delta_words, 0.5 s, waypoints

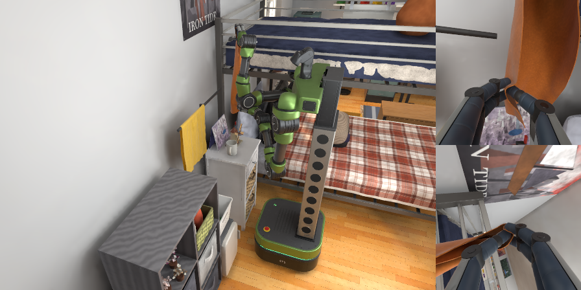R 110 388 1927, -18 -43 89, 8 -91 -42, 0, tips 0 -5 145, 12 3 147, -12 3 147. L 120 905 1912, -83 -9 56, 56 3 83, 0, tips 0 5 145, 12 -4 147, -12 -4 147. Camera 1985, -2 54 84, 100 3 0

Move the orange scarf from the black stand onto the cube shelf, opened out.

R left 58 up 129 near 120 tipaway 2 ccw 21t500532478i500473484m500473484 L left 129 up 147 near 56 tipnear 8 ccw 16 tipleft 5 open 1t500468477i500527484m500528483
